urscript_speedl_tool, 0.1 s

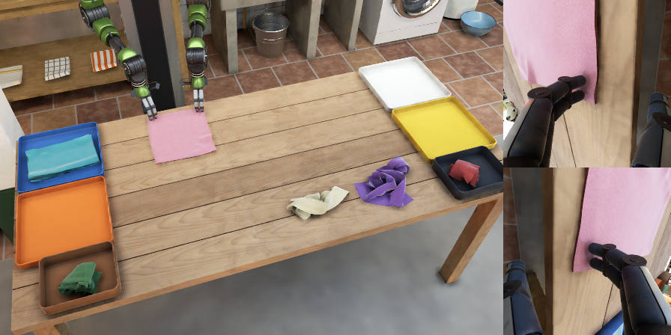R -445 1379 1550, 33 79 -52, 43 -62 -66, 86, tips 0 -93 135, 12 10 147, -12 10 147. L -238 1380 1602, 3 79 -61, -3 61 79, 86, tips 0 93 135, 12 -10 147, -12 -10 147. Base. Camera 1393, 0 74 67, 100 0 0

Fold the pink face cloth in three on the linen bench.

speedl(in_tool([0.000, 0.000, 0.000, 0.00, 0.00, 0.00]), a=5) # right
rq_move(81) # right
set_thumb([0.000, 0.000, 0.000]) # right
set_index([0.000, 0.000, 0.000]) # right
set_middle([0.000, 0.000, 0.000]) # right
speedl(in_tool([0.000, 0.000, 0.000, 0.00, 0.00, 0.00]), a=5) # left
rq_move(81) # left
set_thumb([0.000, 0.000, 0.000]) # left
set_index([0.000, 0.000, 0.000]) # left
set_middle([0.000, 0.000, 0.000]) # left
set_base([0.000, 0.000, 0.00])
